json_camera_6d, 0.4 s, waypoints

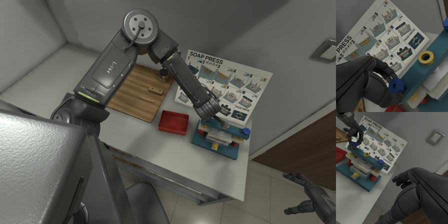R 355 241 460, -25 37 90, 32 -85 43, 81, tips 13 -10 103, 18 89 104, 3 90 105, -11 90 102, -24 88 86. L 178 22 686, -5 55 83, -54 69 -49, 27, tips 13 -19 104, 20 -59 106, 5 -58 106, -8 -34 55, -18 -33 49. Base. Camera 753, 4 -55 -83
{"right": {"position": [0.355, 0.241, 0.460], "rotation": [-0.916, -0.390, -0.094, 0.316, -0.845, 0.431], "gripper": 0.081, "thumb": [0.013, -0.010, 0.103], "index": [0.018, 0.089, 0.104], "middle": [0.003, 0.090, 0.105], "ring": [-0.011, 0.090, 0.102], "little": [-0.024, 0.088, 0.086]}, "left": {"position": [0.178, 0.022, 0.686], "rotation": [0.843, 0.470, -0.261, -0.535, 0.689, -0.488], "gripper": 0.027, "thumb": [0.013, -0.019, 0.104], "index": [0.020, -0.059, 0.106], "middle": [0.005, -0.058, 0.106], "ring": [-0.008, -0.034, 0.055], "little": [-0.018, -0.033, 0.049]}, "base": [0.000, 0.000, 0.000]}

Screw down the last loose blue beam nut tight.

{"right": {"position": [0.355, 0.240, 0.461], "rotation": [-0.916, -0.390, -0.093, 0.316, -0.845, 0.432], "gripper": 0.081, "thumb": [0.013, -0.010, 0.103], "index": [0.018, 0.089, 0.104], "middle": [0.003, 0.089, 0.105], "ring": [-0.011, 0.090, 0.102], "little": [-0.024, 0.088, 0.086]}, "left": {"position": [0.176, 0.021, 0.687], "rotation": [-0.055, 0.832, -0.552, -0.997, -0.071, -0.008], "gripper": 0.011, "thumb": [0.014, -0.040, 0.098], "index": [0.019, -0.048, 0.102], "middle": [0.004, -0.047, 0.101], "ring": [-0.008, -0.034, 0.051], "little": [-0.017, -0.033, 0.046]}, "base": [0.000, 0.000, 0.000]}
